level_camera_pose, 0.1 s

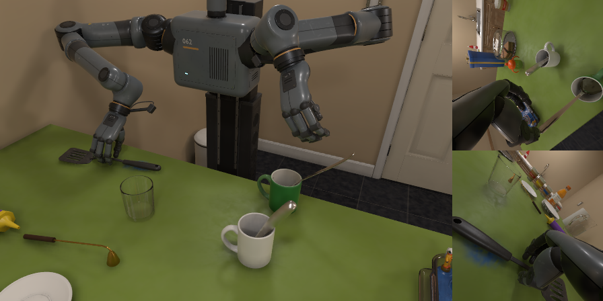R -346 604 930, -16 99 2, -35 -4 -93, 24, tips 17 27 124, 25 67 125, 6 69 124, -14 67 121. L 196 355 680, 68 73 5, 31 -34 89, 45, tips 17 -16 123, 26 -77 124, 6 -78 124, -15 -78 121. Camera 628, 1 53 85, 100 -2 0
R413651483484599502465496407024t500500500i500500500m500500500r500500500 L549589420568573505531466589045t500500500i500500500m500500500r500500500

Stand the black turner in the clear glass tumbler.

R413651483484599502465496407017t500504500i500495500m500496500r500494500
